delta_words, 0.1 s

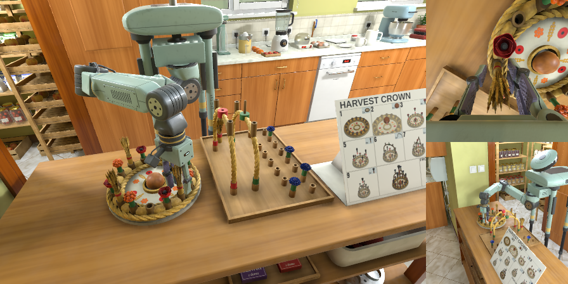R -108 440 475, 0 100 0, -79 0 61, 42. Base. Camera 522, -2 54 84, 100 4 0

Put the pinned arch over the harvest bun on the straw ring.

R left 1 up 29 away 1 tipaway 0 close 1 B500500500
